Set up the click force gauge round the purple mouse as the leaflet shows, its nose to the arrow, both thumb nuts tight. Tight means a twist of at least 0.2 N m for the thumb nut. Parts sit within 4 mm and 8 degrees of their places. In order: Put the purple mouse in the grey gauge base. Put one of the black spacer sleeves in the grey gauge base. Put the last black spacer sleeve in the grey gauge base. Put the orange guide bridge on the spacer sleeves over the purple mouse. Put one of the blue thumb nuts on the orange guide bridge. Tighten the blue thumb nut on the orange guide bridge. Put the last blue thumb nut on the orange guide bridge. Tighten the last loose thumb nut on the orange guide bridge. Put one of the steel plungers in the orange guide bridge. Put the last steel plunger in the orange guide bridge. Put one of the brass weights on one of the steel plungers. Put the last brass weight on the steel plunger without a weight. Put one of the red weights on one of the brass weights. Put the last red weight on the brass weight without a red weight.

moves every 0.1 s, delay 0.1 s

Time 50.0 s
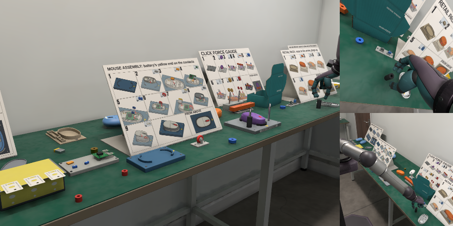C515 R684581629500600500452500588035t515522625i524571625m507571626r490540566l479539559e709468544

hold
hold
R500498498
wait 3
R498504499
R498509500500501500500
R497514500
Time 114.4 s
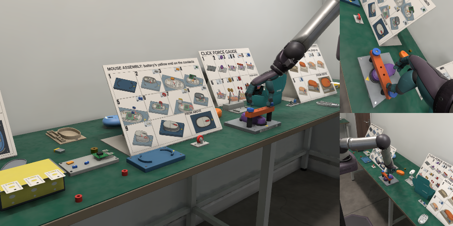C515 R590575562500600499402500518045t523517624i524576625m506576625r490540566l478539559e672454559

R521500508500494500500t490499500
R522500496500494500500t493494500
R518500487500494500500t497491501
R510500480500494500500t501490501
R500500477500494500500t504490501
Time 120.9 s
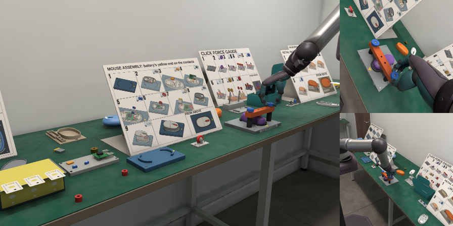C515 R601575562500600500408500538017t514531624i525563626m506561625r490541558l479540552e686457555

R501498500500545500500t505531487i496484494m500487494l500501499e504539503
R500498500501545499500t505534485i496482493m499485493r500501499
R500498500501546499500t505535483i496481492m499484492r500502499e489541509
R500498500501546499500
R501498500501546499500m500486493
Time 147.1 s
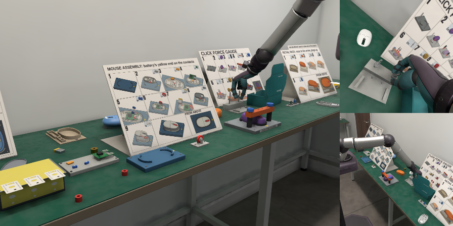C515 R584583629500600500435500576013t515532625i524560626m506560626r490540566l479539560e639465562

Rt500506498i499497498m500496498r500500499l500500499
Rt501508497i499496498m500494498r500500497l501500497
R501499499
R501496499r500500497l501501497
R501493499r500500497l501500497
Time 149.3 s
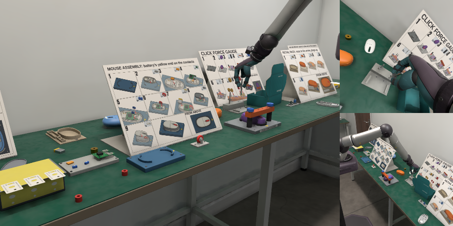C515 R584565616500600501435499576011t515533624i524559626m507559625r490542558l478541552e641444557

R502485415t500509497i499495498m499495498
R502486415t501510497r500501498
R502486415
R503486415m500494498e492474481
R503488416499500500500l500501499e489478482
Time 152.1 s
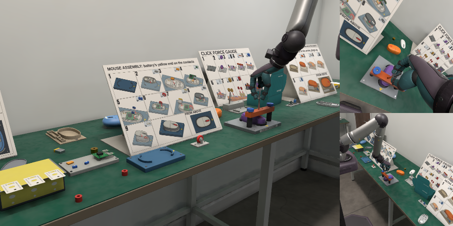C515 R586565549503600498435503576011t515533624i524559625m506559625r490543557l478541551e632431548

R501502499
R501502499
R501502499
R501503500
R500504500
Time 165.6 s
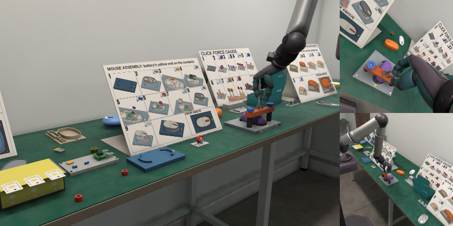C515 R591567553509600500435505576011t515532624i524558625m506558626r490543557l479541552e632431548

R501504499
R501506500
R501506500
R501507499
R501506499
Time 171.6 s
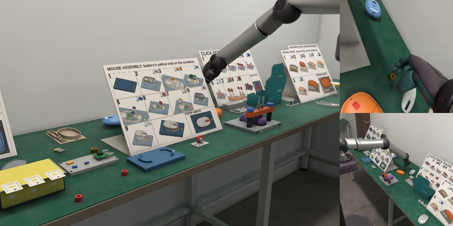C515 R524591598500600500402500520036t515521625i524572626m506572626r490540566l479539560e605488549

hold
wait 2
R501499500
hold
hold
Rt500507500i500493500m500494500
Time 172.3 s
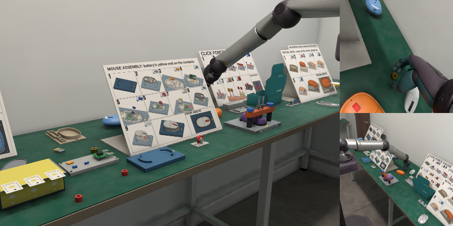C515 R524593598500600500402500520036t515521625i524572626m506572626r490540566l479539560e605490548

hold
Rt500507500i500493500m500494500
Rt500506500i500493500m500494500
Rt500505500i500493500m500494500
Rt500505499i499493499m500494499
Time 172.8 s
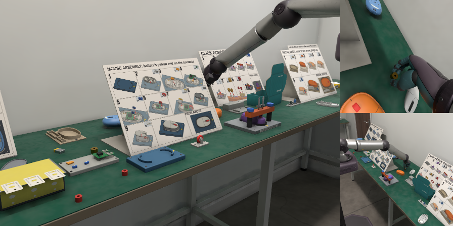C515 R524593598500600500402500520018t515530625i524562626m506564626r490540566l479539560e605490548

Rt500501499i499498499m500494499
Rt500504499i499496499m500498499
Rt501510498i499495499m500498499r500500499l500500499
Rt501512497i499494498r500500497l501500497
R502493499m500497498
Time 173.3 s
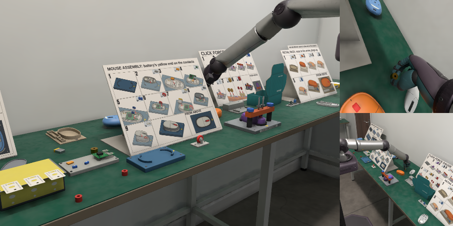C515 R524593598500600500402500520014t515531625i524560626m506561626r490540565l479539559e605490548

R502483499t501510497i499494498r500500497l501500497
R505468497499501501500m500496498r500500497l500500497
R511455493499502501500t501509498
R522449487500505500500r500500497l500500498
R537453478500509500500l500501498
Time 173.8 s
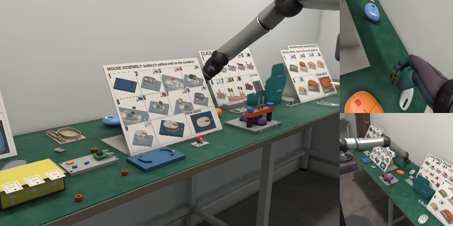C515 R525583597499600500402499522014t515532624i524560626m506561625r491540560l479539555e607480550

R550461469500513500500t501511497i499493498m500495499r499501498
R560468462499516500500t501512496m500495498r499501498l500501498
R565473457499517499500
R567475454499518499500i498493498r500501498l500501499
R567475451500519499500m500494498l500501499
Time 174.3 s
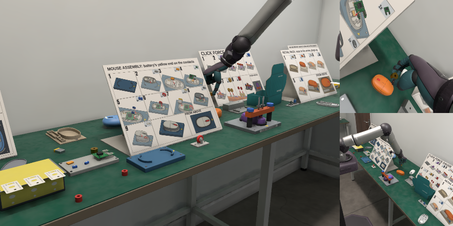C515 R546568584499600500409499541013t515532624i525560626m506561625r490540557l479540552e622450553

R566474449500519499500t502512497r500502499
R565474448499519499500e538459489
R564475448499518499500e537464488
R563478449499518499500e534470488
R557485453499516499500e527479490
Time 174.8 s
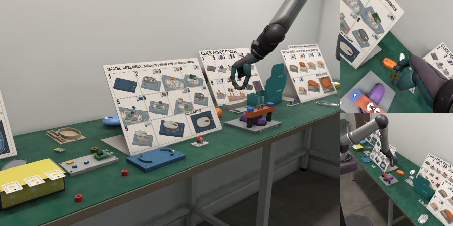C515 R573557564499600500423499564013t515532625i524560626m507561625r490542556l478541551e639431550

R548495460499514500500e519490496
R532507473499510500500e510506505
R519515484500506500500e503515511
R509513493500503499500t501511497m499495498r500501499l500501500e499514509
Rt501509498i499494498m499497499
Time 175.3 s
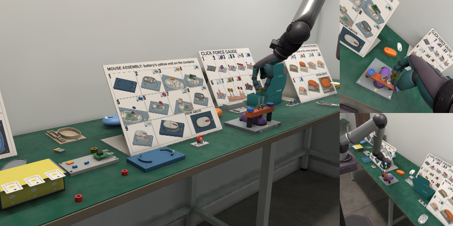C515 R588558551499600500434500575013t515532625i524560626m507561625r490542556l478541551e647428549

Rr500501500
hold
hold
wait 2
R500500499t501510497m500496498
R499500499
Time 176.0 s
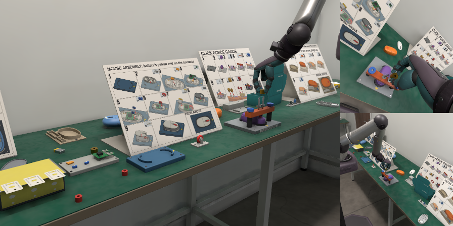C515 R589559551500600500435500576013t515532625i525559626m506561625r490543556l478542551e647429550

R498501498
R497502498500500501500t500510497
R497502497
R496502497
R496502497
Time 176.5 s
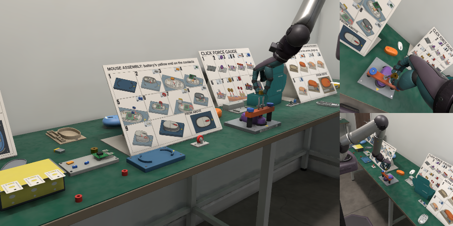C515 R588560550500600500435500576013t514532624i525559626m506561625r490543556l478542551e646431551

R496502497t501508498
R497502497500500501500
R499503498
R500504499
R501504500
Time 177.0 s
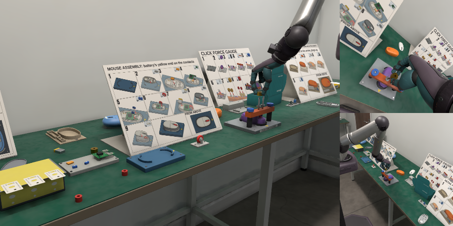C515 R586561549499600500435499576013t514532625i525559626m506561625r490543556l478542551e645432552

R501504500
R501503499
R500504499
R500504499
R500505499
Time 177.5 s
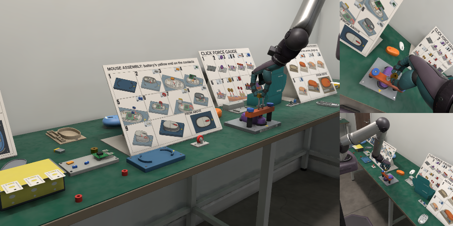C515 R586563549499600500435499576013t514532625i525559626m506561625r490543556l478542551e645434553

R501505499
R501505499
R501506499
R501506499
R501507499
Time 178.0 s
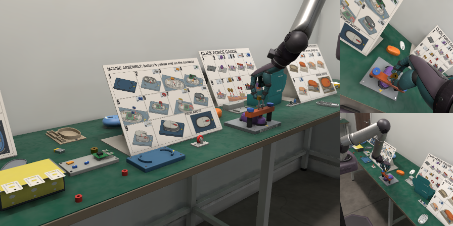C515 R586565549499600500434499576013t514532625i525559626m506561625r490543556l478542551e644438555

R501506499
R501506499
R501506499
R501506499t502509497i498494498m501497499
R501506499
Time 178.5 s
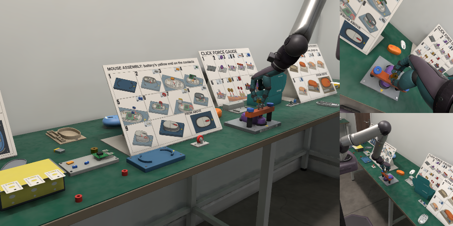C515 R586568549499600500434499576013t514532625i525559626m506561625r490543556l478542551e644440556

R501506499
R501506499
hold
hold
hold
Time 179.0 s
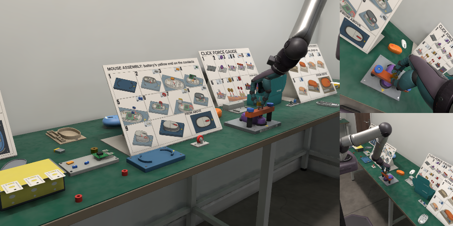C515 R586570549499600500435499576014t515532624i524559626m507561625r490543556l478542551e643443557

R500499499
hold
Rt501509498i499494498
Rt500504499i499497499m500498499
Rt500499500i500501500m500501500
Rt500498500i500503500m500503500
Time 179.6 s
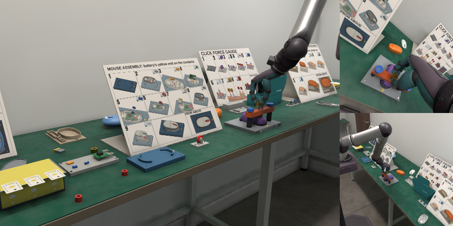C515 R586570549499600500435499576014t515531624i524559626m507561625r490543556l478542551e643443557

Rt500496500i500505500m500505500
Rt500489500i501514500m500511500r500499502l500499501
Rt500492500i499511500r500498506l501498505
Ri499507499m500506500r500499504l500499503
Ri499501499m500501500r500498506l501498505
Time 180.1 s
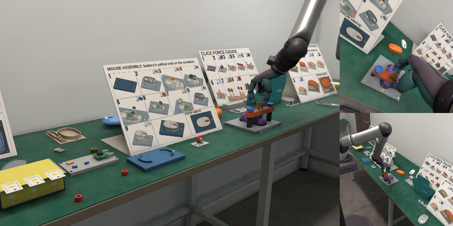C515 R586570549499600500435499576035t515522625i525572626m507571625r490542558l478541553e643443557

Rr500499505l500500503
Rr500498503l500500502
R501493499r500500502l500500502
R501484499
R499474499e504473488
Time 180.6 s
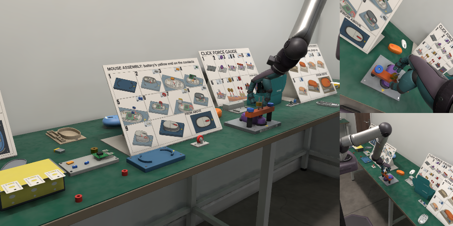C515 R586569549499600500435499576037t515521624i524573625m507572625r490540565l478540558e643441556

R496468499e502466483
R486471498l501499501e492470482
R472478497e478478484
R465487497e471488488
R466494497e471495491
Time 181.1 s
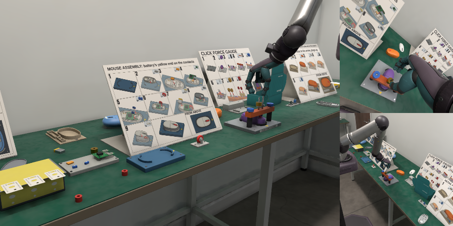C515 R581559548499600500435499576037t515521624i524573625m507572625r490540566l479539560e639431550

R476497498e480499494
Re489501497
R496499499
hold
hold
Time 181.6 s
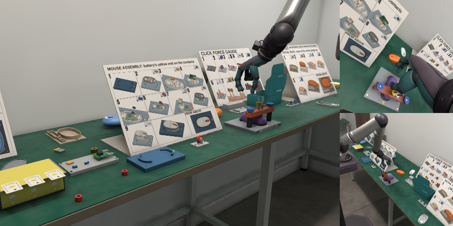C515 R573558548499600500435499576037t515521624i524573625m507572625r490540566l479539560e634430548

hold
hold
B500503500
B501510500
B502519500
B504529500
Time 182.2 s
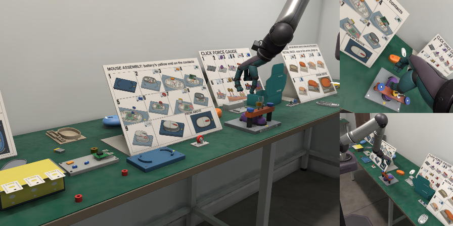C515 R571558547498600500435499576037t515521624i524573625m507572625r490540566l479539560e632430547

B505538500
B506545500
B506552500
B507558501
B507563501
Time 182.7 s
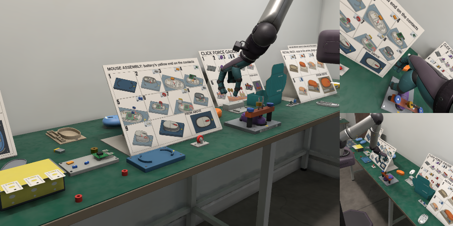C515 R549558532499600500434499576037t515521624i524573625m507572625r490540566l479539560e610430532

B508567501
B508570500
B509571500
B508570500
B508569501
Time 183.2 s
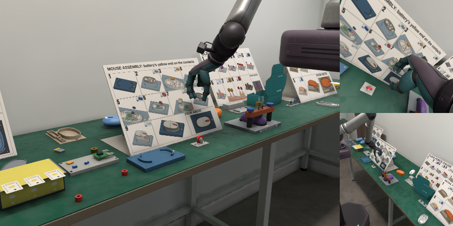C515 R521558513499600500434499575037t515521624i524573625m507572625r490540566l479539560e585430516

B508567501
B508564501
B507559500
B506553500
R502499500 B505546500
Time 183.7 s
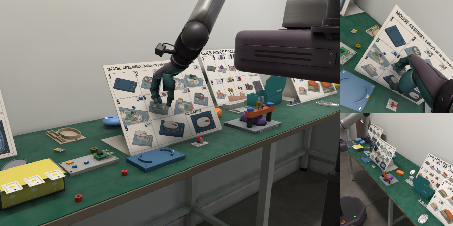C515 R490558492499600500434499575037t515521624i524573625m507572625r490540566l479539560e551430493

B505538500
B504530500
B503521500
B501512500
hold
